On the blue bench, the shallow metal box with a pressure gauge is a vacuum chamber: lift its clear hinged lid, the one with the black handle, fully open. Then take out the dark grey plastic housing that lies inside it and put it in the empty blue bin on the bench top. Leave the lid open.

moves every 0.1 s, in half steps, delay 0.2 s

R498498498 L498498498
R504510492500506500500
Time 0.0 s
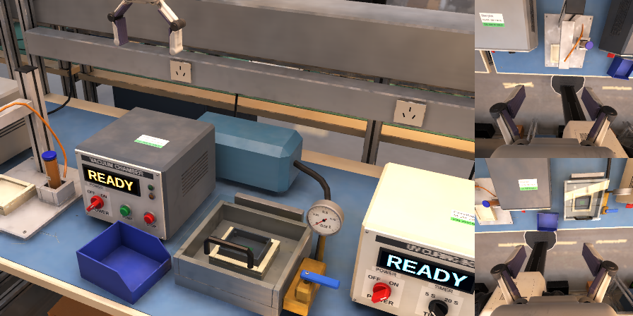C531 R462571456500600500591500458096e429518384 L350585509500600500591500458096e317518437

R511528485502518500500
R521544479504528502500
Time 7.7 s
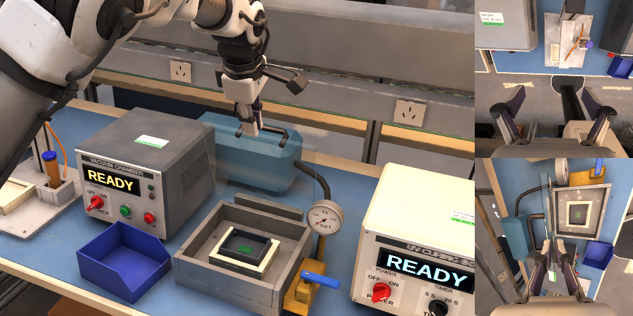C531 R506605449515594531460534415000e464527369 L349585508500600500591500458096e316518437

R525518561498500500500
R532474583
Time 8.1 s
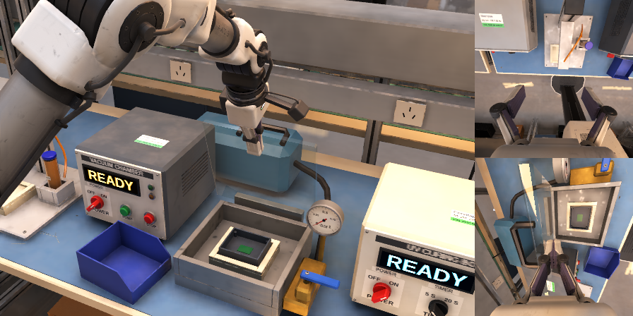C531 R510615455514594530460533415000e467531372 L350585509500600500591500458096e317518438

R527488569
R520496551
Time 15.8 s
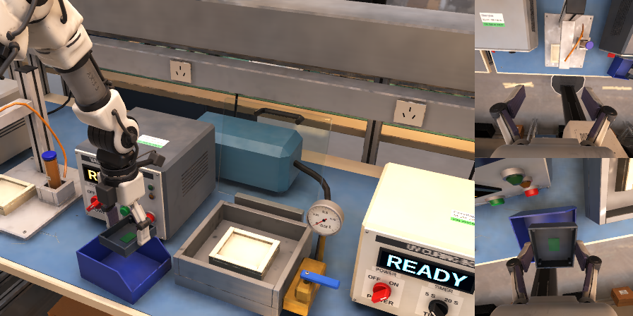C531 R447658443501600500582499443072e427535409 L349585509500600500591500458096e317518437

R496500498500498502500
hold
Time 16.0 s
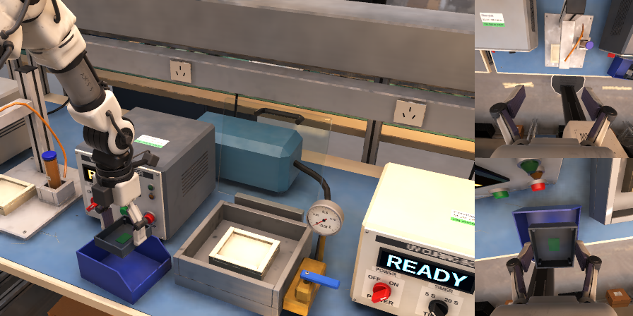C531 R445658443501600500585499447072e425535410 L349585509500600500591500458096e317518437

hold
hold
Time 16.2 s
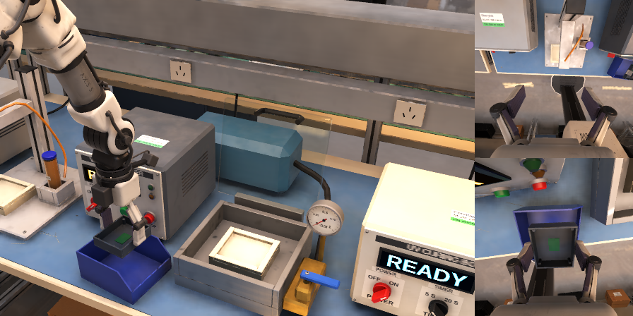C531 R445659443500600500585500447072e425535410 L349585509500600500591500458096e317518437

R496518498
R496542498500502500500
R496568498
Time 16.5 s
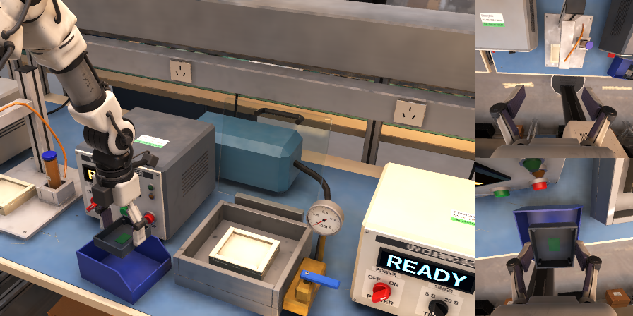C531 R445659443500600500585500447072e425535410 L349585509500600500591500458096e317518437

R498582498
R500572496
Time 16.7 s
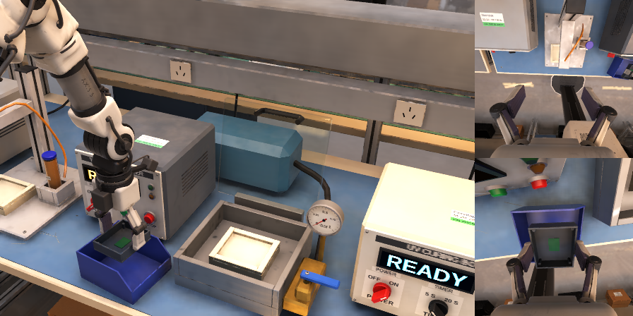C531 R444663443500600500585500447072e425538413 L349585508500600500591500458096e317518437

R502548496
R500526496
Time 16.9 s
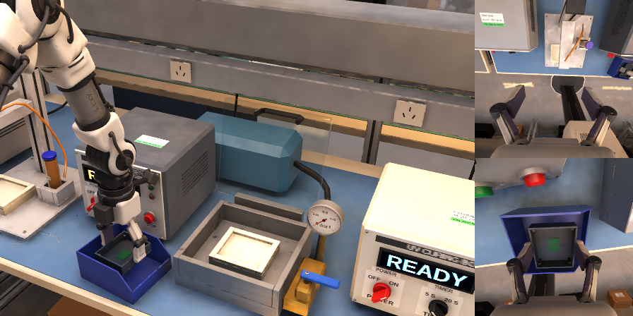C531 R444671443500600499585500447072e427544418 L349585509500600500591500458096e317518437

R498514496
R498506498
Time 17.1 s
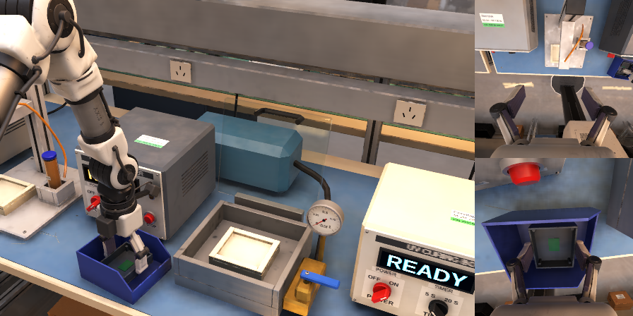C531 R444677443500600500584500446072e430549420 L350585509500600500591500458096e316518437

R498504500500500500514
R498502500500500500509
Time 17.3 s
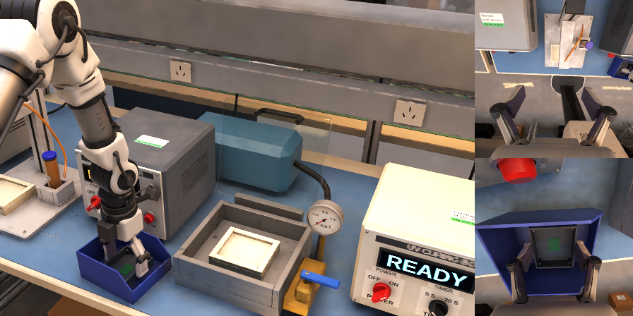C531 R444679443500600500584500446072e430550421 L349585508500600500591500458096e316518437

hold
R500500498
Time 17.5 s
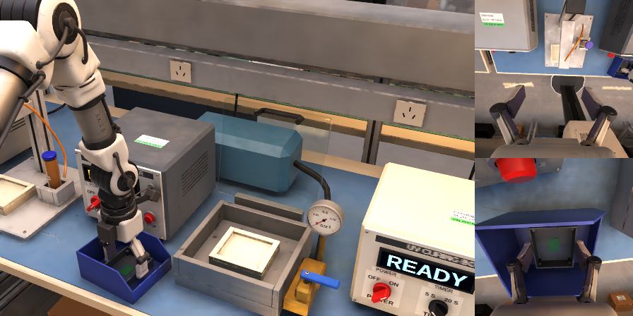C531 R444680443500600500584500446076e430551422 L349585508500600500591500458096e316518437

hold
hold
